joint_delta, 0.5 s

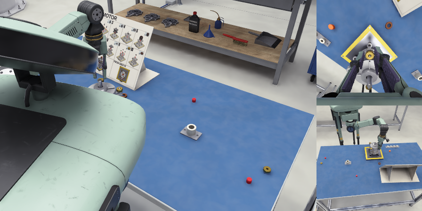R joints -69 108 73 87 72 107 -52, 704 201 179, 0 0 -100, 47 -88 0, 25. Torso joints 617. Base. Camera -195 -334 796, 76 24 -61, 30 -95 0

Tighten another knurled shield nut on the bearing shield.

R498503507472502501982485 B500500500
